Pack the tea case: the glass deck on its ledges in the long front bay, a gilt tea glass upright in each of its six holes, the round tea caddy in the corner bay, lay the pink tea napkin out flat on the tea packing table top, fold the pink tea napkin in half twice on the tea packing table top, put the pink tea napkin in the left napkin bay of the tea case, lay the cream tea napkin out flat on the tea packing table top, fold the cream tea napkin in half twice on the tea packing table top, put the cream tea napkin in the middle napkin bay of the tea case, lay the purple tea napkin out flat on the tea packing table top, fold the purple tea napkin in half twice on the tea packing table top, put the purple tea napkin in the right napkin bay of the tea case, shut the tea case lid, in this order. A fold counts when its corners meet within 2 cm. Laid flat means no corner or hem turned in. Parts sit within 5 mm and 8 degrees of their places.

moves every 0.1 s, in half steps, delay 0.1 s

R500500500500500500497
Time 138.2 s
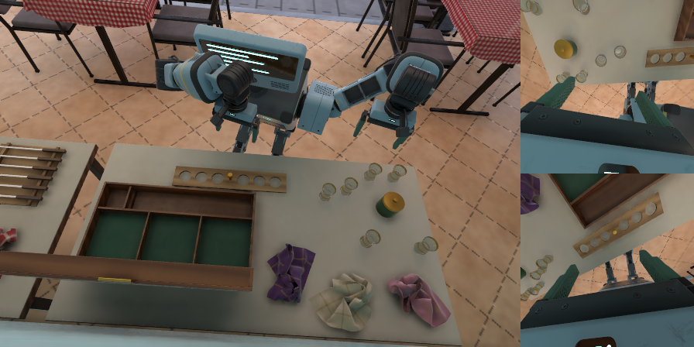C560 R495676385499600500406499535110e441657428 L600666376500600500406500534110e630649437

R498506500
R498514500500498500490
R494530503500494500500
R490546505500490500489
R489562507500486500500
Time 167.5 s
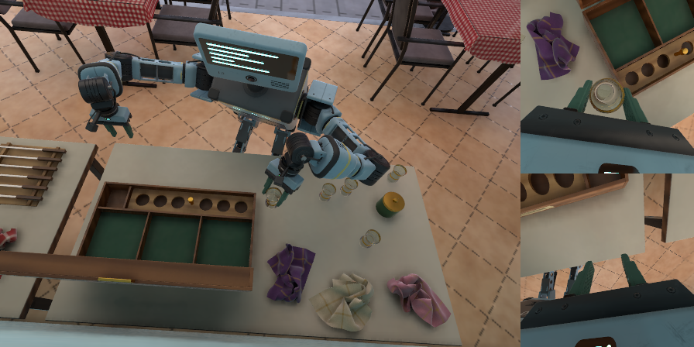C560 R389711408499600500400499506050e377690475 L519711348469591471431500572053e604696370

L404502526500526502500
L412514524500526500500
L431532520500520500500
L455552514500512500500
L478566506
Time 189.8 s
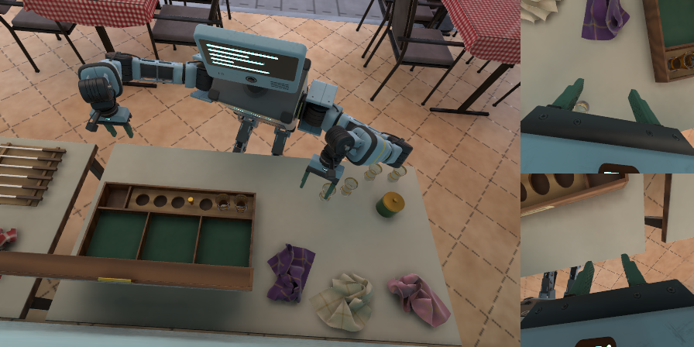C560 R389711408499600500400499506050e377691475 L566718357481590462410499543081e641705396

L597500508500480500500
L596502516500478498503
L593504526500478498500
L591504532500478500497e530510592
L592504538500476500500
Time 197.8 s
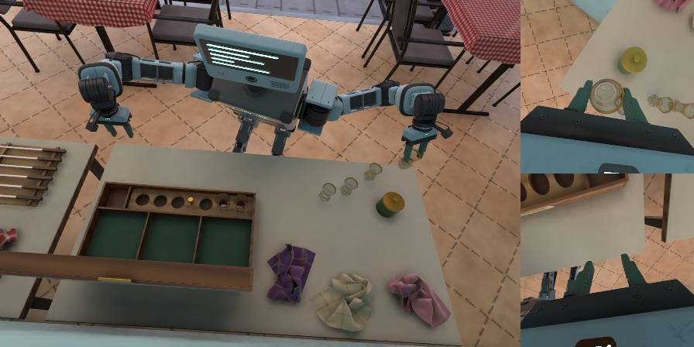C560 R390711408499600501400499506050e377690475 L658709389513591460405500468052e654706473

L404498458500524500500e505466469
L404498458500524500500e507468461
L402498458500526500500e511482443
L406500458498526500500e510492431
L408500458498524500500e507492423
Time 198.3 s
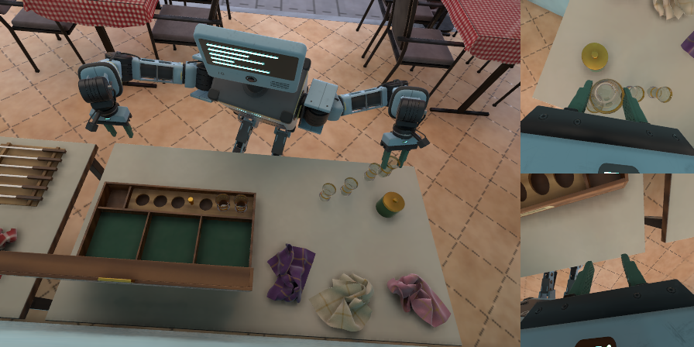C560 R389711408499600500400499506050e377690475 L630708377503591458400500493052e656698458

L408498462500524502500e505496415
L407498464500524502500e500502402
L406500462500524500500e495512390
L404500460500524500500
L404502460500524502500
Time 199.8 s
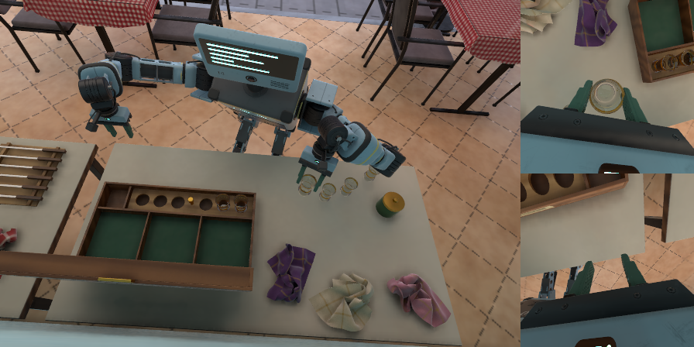C560 R389711408499600501400499506050e377690475 L549708357479591464414500550052e623699379

L402500500500516502500e431470464
L400502499500518500500e431470468
L399500497498518500500
L399500497498516502500
L399502497500516502500
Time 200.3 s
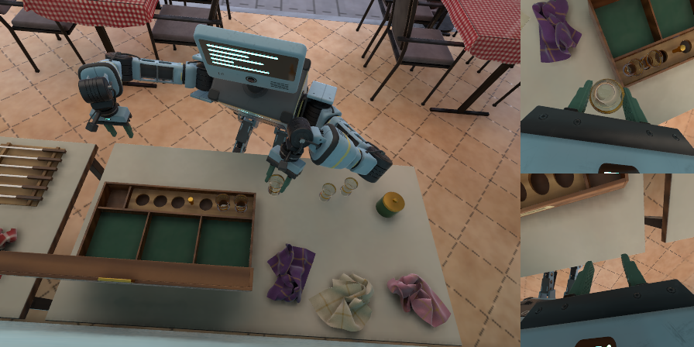C560 R389711408499600501400499506050e377691475 L524708357474591467422500562052e607693371

L398502499500518502500
L398502501500518500500
L402502500500516500500e419488491
L402500500500516502500
L400498499498516502500
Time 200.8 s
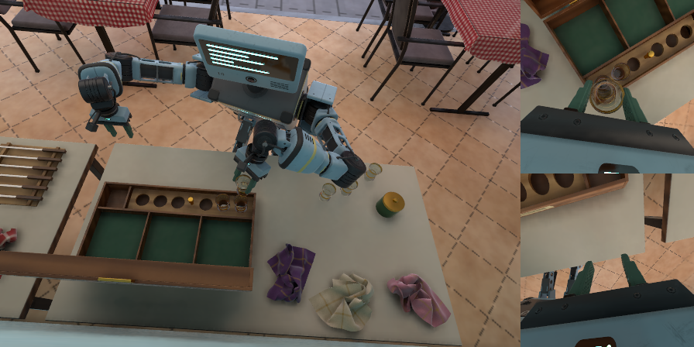C560 R389711408499600500400499506050e377690475 L496708356469591472432500574052e583691366

L398500499498516500500
L400504499500516500500
L412514499500516502500
L428528498500514502500
L453552496
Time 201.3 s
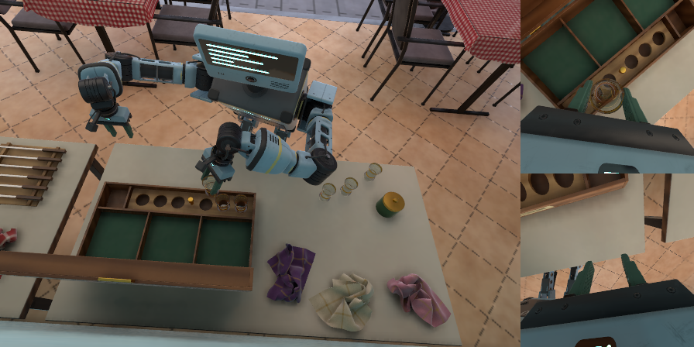C560 R389711408499600500400499506050e377690475 L467711356465591477446500584052e556692367

L478570498
L494570499
L502558502
L502540502500502500500
L502526500
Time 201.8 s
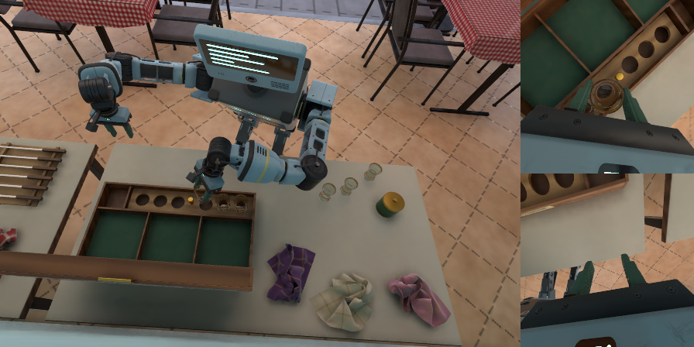C560 R389711408499600500400499506050e377690475 L463727356464591478447500585052e556701365

L502512498
hold
hold
hold
L500500502
L500502502
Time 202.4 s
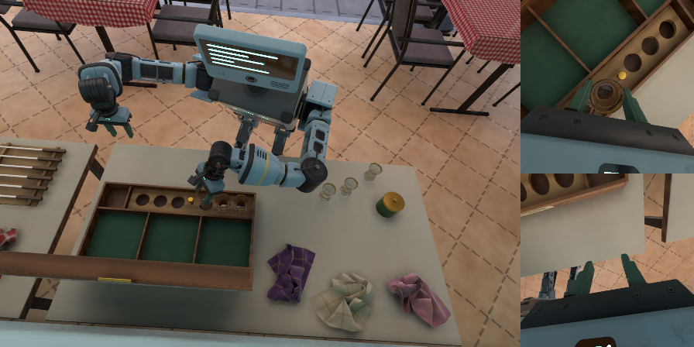C560 R389711408499600500400499506050e377690475 L463730355464591478448500585052e556702365

L500506500
L500508500
L500510500
L500510500
L500510500
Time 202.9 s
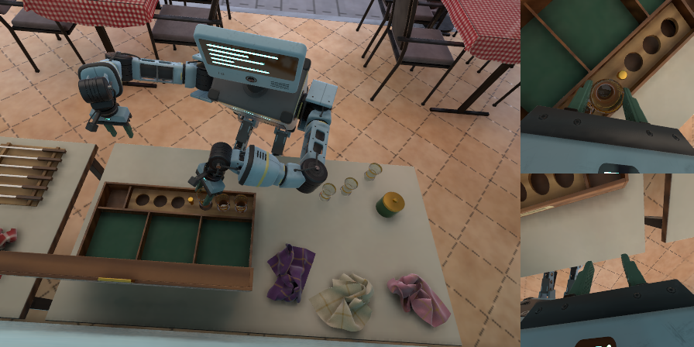C560 R389711408499600500400499506050e377690475 L463732355464591478448500585052e557704365

L500510502
L500510502
L500508500
L500510500
L500510500
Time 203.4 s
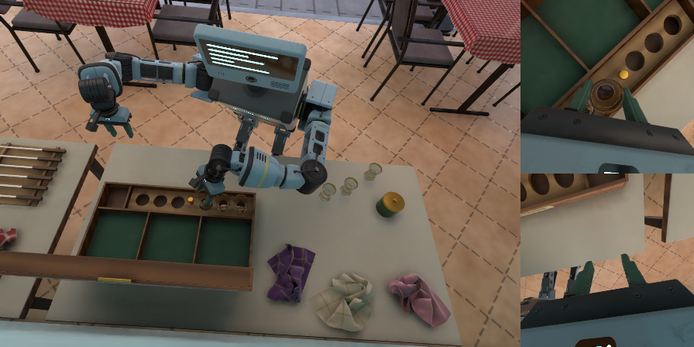C560 R389711408499600500400499506050e377690475 L463735356464591478448500585052e557705365

L500510500
L500510500
L500510500
L500510500
L502510502
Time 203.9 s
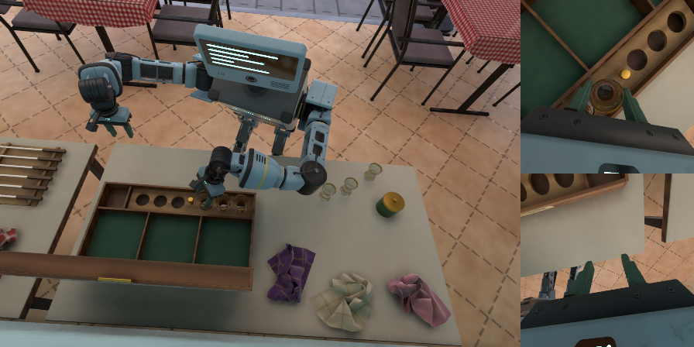C560 R389711408499600500400499506050e377690475 L463738355464591478448500585052e557707365

L502510502
L500508500
L500508500
L500510500
L500510500
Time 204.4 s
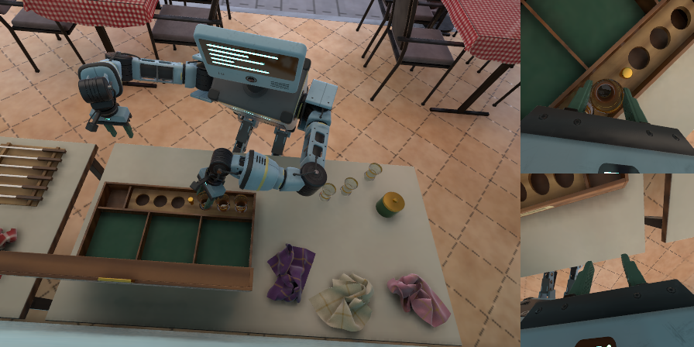C560 R389711408499600500400499506050e377690475 L463740356464591478448500585052e558709365

L500508500
L500508500
L500500500
hold
hold
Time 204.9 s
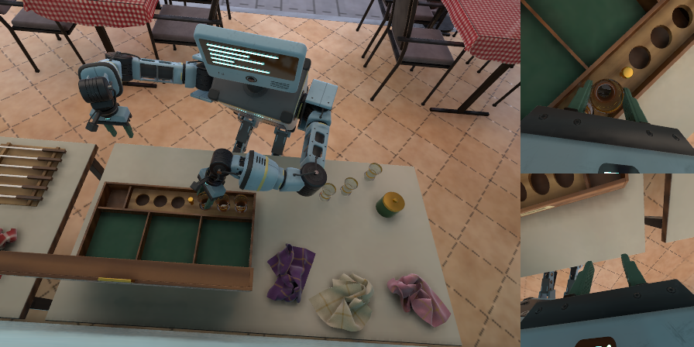C560 R389711408499600500400499506050e377690475 L463741356464591478448500585052e558709365

hold
hold
hold
L500500500500500500516
hold
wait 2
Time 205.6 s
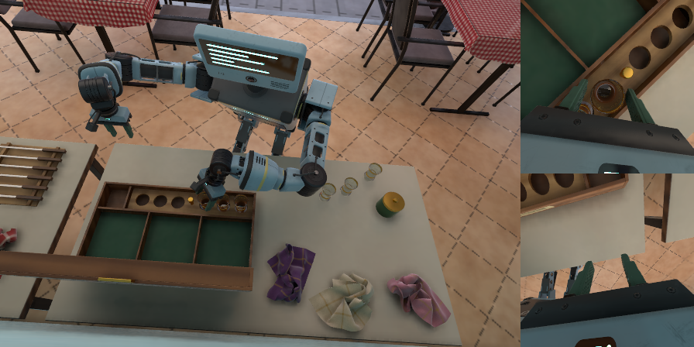C560 R389711408499600500400499506050e377690475 L463741356464591478448500585068e558709365

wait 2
L502490498
L502476498
L500456500
L498438502
L506428503
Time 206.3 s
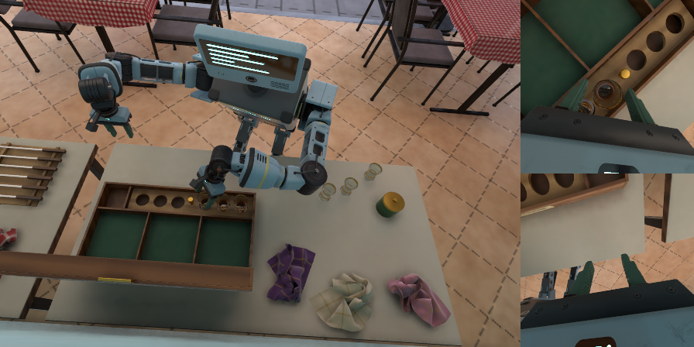C560 R389711408499600500400499506050e377690475 L463733355464591478448500585068e557706365

L520432504500498500504
L544448502500490500500
L565468505500484500500e550478494
L583488505500482500500e572488492
L595498508500480500500
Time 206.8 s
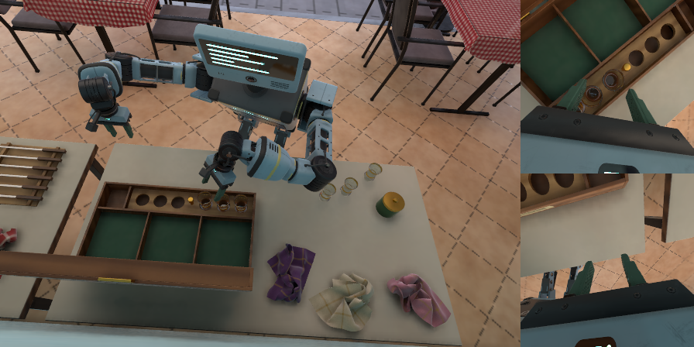C560 R389711408499600500400499506050e377690475 L477719357466590474440500580072e567698364

L597502508500480500500
L595502508500480500500
L597502508502478500500
L597504508502480498504
L595506508502480498500
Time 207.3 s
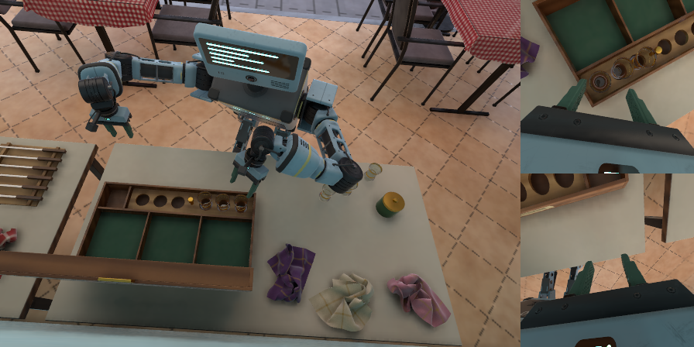C560 R389711408499600500400499506050e377690475 L503720359471590468425500566076e589700365

L595504508500480500500e586504519
L597502508500480500500e584502525
L599500510502480498500e585498531
L597500512502480498500e581500535
L595502510500480500500
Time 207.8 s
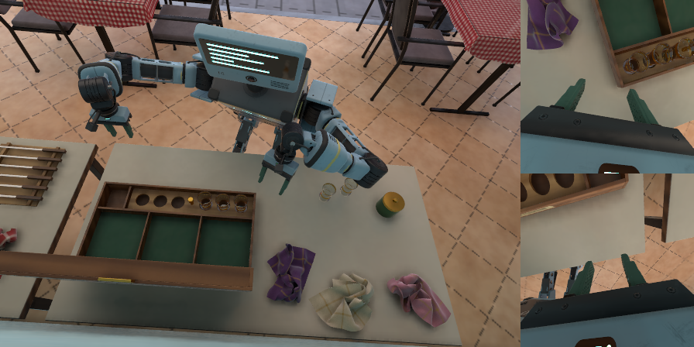C560 R390711408499600500400499506050e377690475 L530720362478590463414500551076e613701373

L597502508500480500500
L597502508502480498504
L595502508502480498500
L595500510500478500500
L595500510500480500500
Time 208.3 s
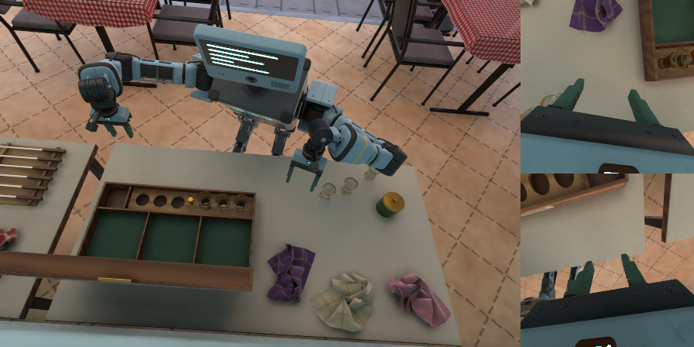C560 R389711408499600500400499506050e377691475 L554721365485590460406499535080e631703385

L597500510500480498500
L597502510500480498500
L593502508500480500500
L573514506502484500500
L549524504502490500500
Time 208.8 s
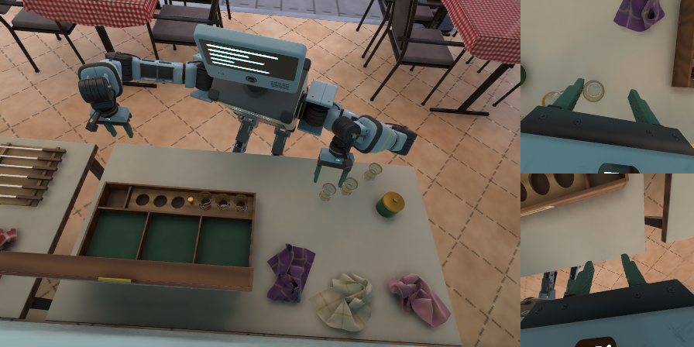C560 R390711408499600500400499506050e377691475 L581722368493590458401499516080e651706413

L524528502
L508524499
L500514500
hold
L500500500
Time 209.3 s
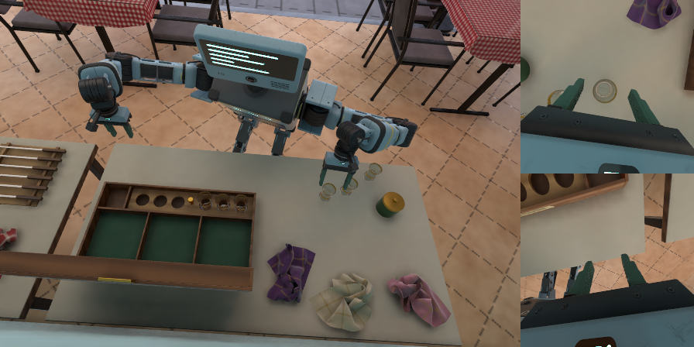C560 R389711408499600500400499506050e377691475 L585727368494591458401500514080e654707419

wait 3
L502500500 B500499500
L506500499 B501497500
L508500499 B501496500
L508500499 B501496500
L512500499 B502495500
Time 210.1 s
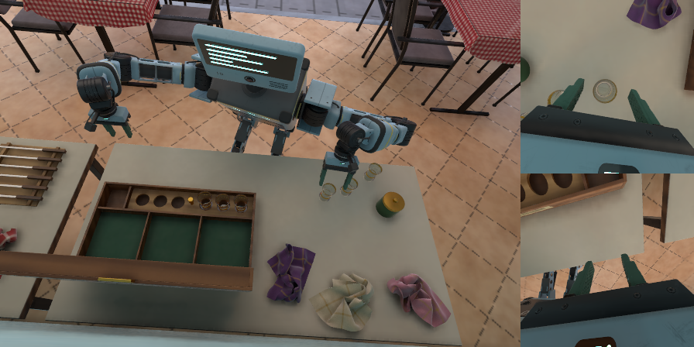C560 R388711408499600500400499506050e376690475 L584727368493591458401500514080e653707421

L514500499 B502494500
L514500499 B502493500
L516500499 B502492500
L518500498e505510514 B503491500
L520500498e506510518 B503490500
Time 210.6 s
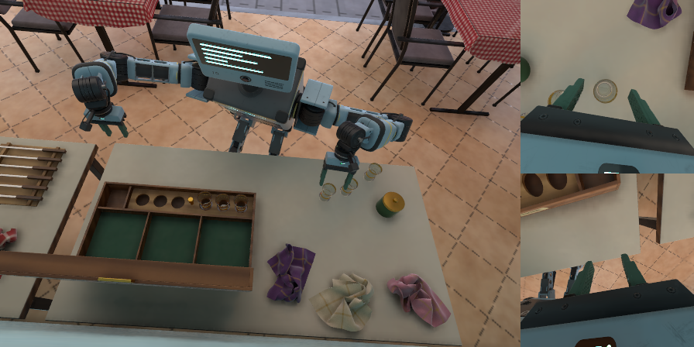C560 R384711408499600500400499506050e371690475 L585727368493591458401499514080e650708426

L522498498e506500526 B503489500
L522500500e506500526 B503489500
L524500500 B504488500
L526500496 B504487500
L528500498 B504487500
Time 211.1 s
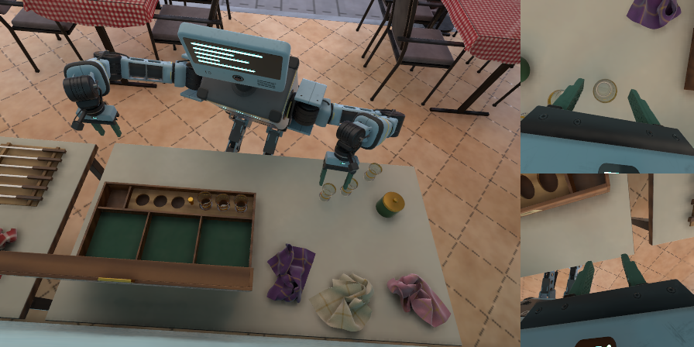C560 R377711408499600500400499506050e364691476 L585727368493591458401499514080e645708433

L528500500 B504486500
L530500497 B504486500
L530500497 B504485499
L530500497 B504485499
L532500499 B505485500
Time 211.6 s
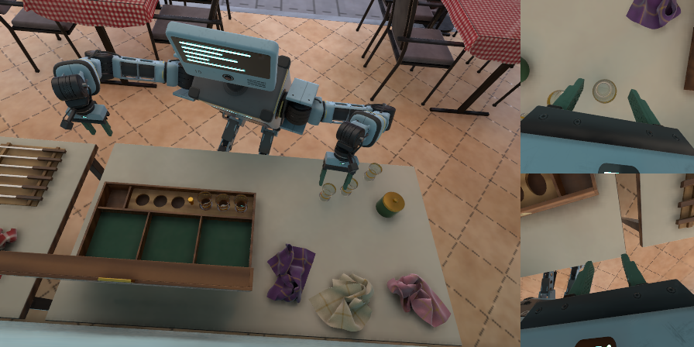C560 R369711409499600500400499506050e356690477 L584727368493591458401499515080e637709441

L534500497e502508522 B505484500
L534500497e502512520 B505484500
L532498497e502508520 B504484500
L534500499 B505484500
L534500499 B505483500
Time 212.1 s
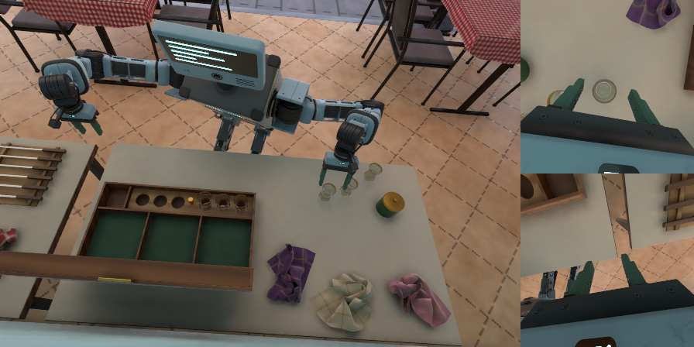C560 R360711410499600500400499506050e347691477 L584727368493591458401499515080e628711448

L532500497 B505484500
L534500497 B505484500
L534500497 B504484500
L532500497 B504484500
L532500499 B505484500
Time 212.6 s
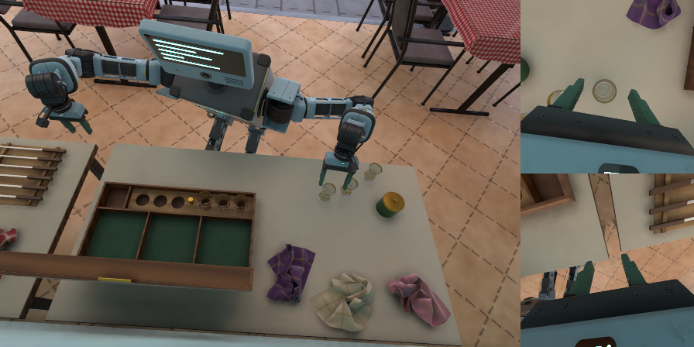C560 R350711411499600500400499506050e338691478 L584727368493591458401499515080e619711453

L532500497 B505484500
L530500497 B504485500
L530500497e501510508 B504486500
L530500499 B504486500
L530500497 B504486500
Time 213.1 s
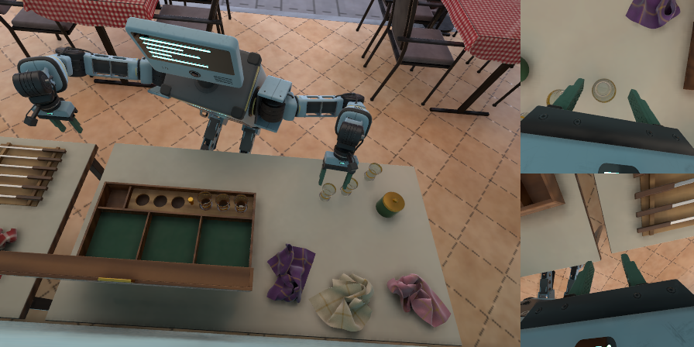C560 R342711411499600500400499506050e329690478 L584727368493590458401499515080e610712457

L526500498 B504487500
L526500498 B504488500
L524500498 B504489499
L522500498 B503489499
L520500498 B503490500
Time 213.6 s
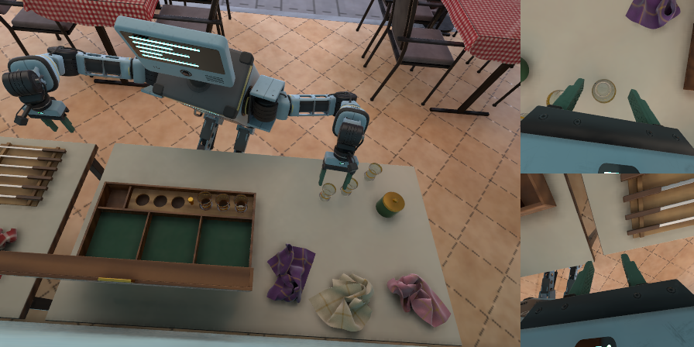C560 R335711412499600501400499506050e322690479 L584727368493591458401499515080e603712458

L520500500 B503490501
L518500498 B502491500
L516500499 B502492500
L514500501 B502494500
L512502499 B502495500
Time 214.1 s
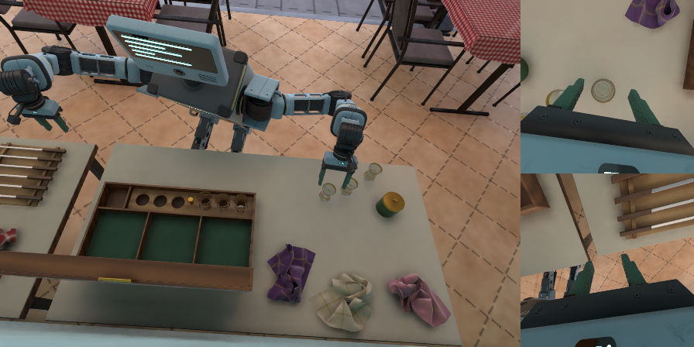C560 R330711412499600500400499506050e317690479 L584727368493591458401499515080e598712460

L510502497 B501495500
L508500499 B501496500
L506498501 B501497500
L506500499 B501498500
hold
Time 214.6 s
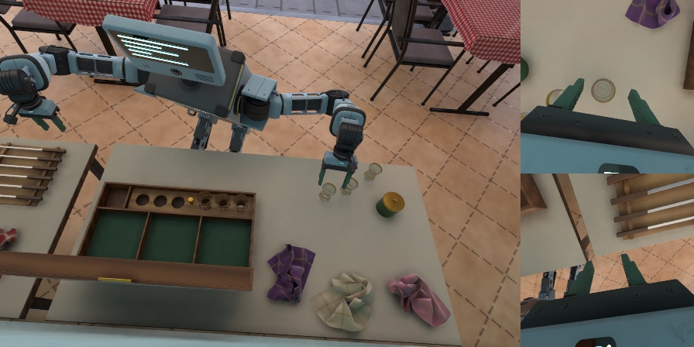C560 R328711412499600500400499506050e315690479 L584727368493591458401499515080e596712460

hold
hold
L500504500
L500510500500500500497
L500522500500500500507
L500532500
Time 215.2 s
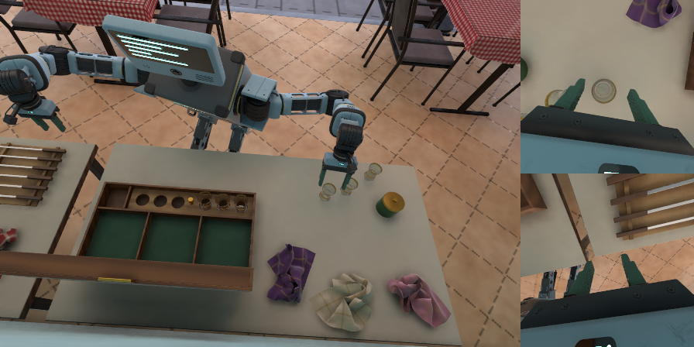C560 R328711412499600500400499506050e315690479 L584729368493591458401499514077e596712461

L500538500
L500542500
L502540500
L502532500500500500503e499508508
L500522500e499508508
